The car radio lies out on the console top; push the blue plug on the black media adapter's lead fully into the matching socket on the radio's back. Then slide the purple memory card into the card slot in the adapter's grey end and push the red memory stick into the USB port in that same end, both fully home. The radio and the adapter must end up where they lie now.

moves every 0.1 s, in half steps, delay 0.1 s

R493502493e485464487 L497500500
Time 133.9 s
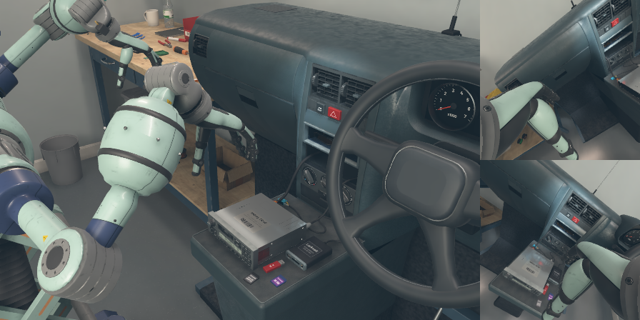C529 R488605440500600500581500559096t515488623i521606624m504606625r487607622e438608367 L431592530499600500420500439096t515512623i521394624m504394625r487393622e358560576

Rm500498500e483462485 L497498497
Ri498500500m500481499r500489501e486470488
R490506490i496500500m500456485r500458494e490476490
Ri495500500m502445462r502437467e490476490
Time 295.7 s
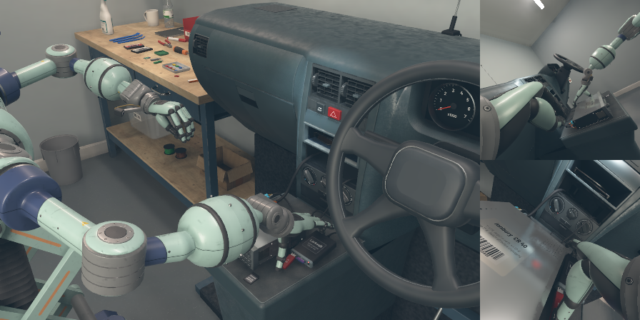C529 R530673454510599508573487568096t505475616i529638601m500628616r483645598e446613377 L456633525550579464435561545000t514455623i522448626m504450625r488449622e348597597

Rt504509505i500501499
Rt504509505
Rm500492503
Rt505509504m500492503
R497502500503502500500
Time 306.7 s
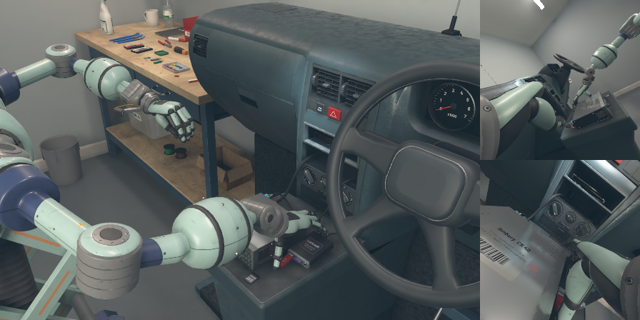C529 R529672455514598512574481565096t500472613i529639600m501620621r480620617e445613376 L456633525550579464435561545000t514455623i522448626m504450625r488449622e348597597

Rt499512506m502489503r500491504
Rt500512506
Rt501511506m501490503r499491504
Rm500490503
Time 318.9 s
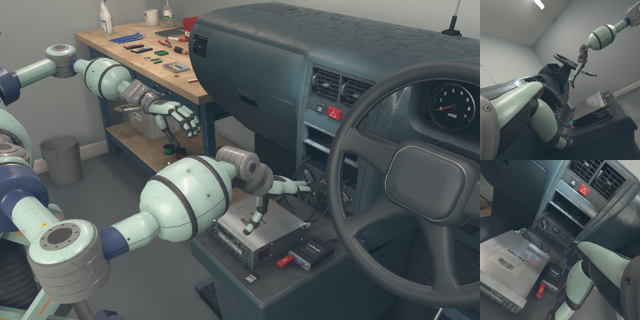C529 R517641441505600504577494563096t515463606i522630607m504630608r487631604e435603365 L456634525550579464435561545060t515491624i521416625m504416625r487415622e348597597

hold
hold
hold
hold
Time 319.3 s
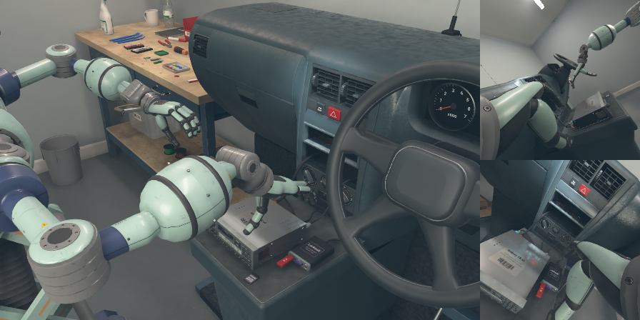C529 R517641441505600504577494563096t515463606i522630607m504630608r487631604e435603365 L456634525550579464435561545060t515491624i521416625m504416625r487415622e348597597

done
